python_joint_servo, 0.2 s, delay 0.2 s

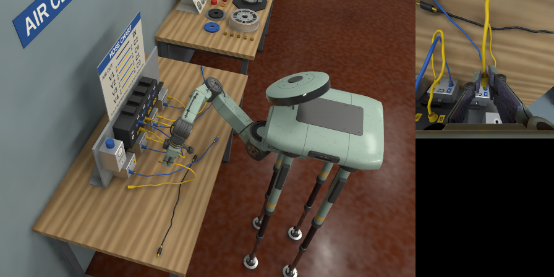R joints 30 113 -66 113 104 -98 79, 615 227 155, 29 5 -96, -17 99 0, 15. Torso joints 579. Base. Camera 216 1169 1528, 15 -63 -76, -96 -28 4
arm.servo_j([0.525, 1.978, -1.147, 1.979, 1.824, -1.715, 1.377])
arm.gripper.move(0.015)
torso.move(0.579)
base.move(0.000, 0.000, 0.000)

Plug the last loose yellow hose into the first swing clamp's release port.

arm.servo_j([0.521, 1.894, -1.335, 1.897, 1.653, -1.625, 1.381])
arm.gripper.move(0.000)
